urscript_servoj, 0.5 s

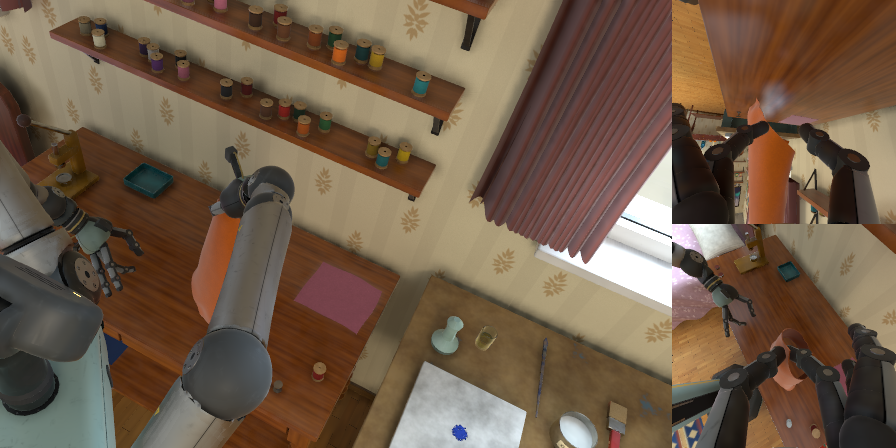R joints 141 -14 -114 73 2 48 -144, 388 359 1224, -18 64 -75, 94 33 5, 0, tips 0 -6 145, 23 78 145, 0 6 149, -23 78 145. L joints 27 140 -113 128 30 34 -29, 187 506 920, 68 -31 -67, 43 90 1, 34, tips 0 27 145, 23 -103 129, 0 -25 147, -23 -102 129. Torso joints 678. Camera 225 -409 2016, 33 61 -72, 93 -33 15
servoj([2.4581, -0.2482, -1.9929, 1.2730, 0.0292, 0.8376, -2.5123]) # right
rq_move(255) # right
set_thumb([0.000, -0.006, 0.145]) # right
set_index([0.023, 0.078, 0.145]) # right
set_middle([0.000, 0.006, 0.149]) # right
set_ring([-0.023, 0.078, 0.145]) # right
servoj([0.4768, 2.4384, -1.9727, 2.2425, 0.5202, 0.6014, -0.5122]) # left
rq_move(187) # left
set_thumb([0.000, 0.027, 0.145]) # left
set_index([0.023, -0.103, 0.129]) # left
set_middle([0.000, -0.025, 0.147]) # left
set_ring([-0.023, -0.102, 0.129]) # left
set_torso([0.678])

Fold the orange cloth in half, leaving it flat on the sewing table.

servoj([2.4579, -0.2480, -1.9925, 1.2733, 0.0289, 0.8372, -2.5132]) # right
set_thumb([0.000, 0.006, 0.140]) # right
set_middle([0.000, -0.016, 0.138]) # right
rq_move(186) # left
set_thumb([0.000, 0.026, 0.145]) # left
set_middle([0.000, -0.026, 0.147]) # left
set_ring([-0.023, -0.102, 0.130]) # left
